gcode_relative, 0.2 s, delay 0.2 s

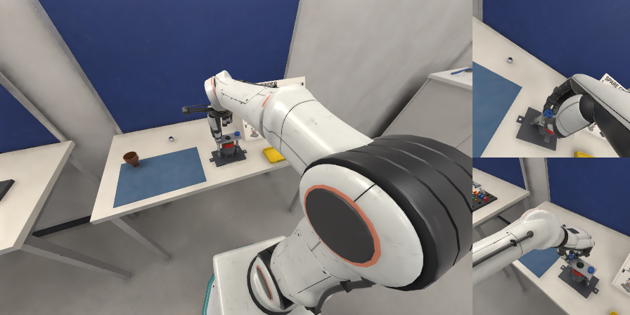R 593 77 148, 0 -1 -100, 100 -3 0, 14, tips 21 48 176, 34 84 178, 8 84 178, -15 60 80, -31 59 73. Camera 19 136 592, 68 -17 -72, -25 -97 0

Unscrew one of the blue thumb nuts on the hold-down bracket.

G91 G1 X0.0 Y0.0 Z0.0 A0.1 B0.3 C6.7 S0.0
M100 (index) -0.2 -1.2 -0.8
M100 (ring) 0.1 1.5 -0.5
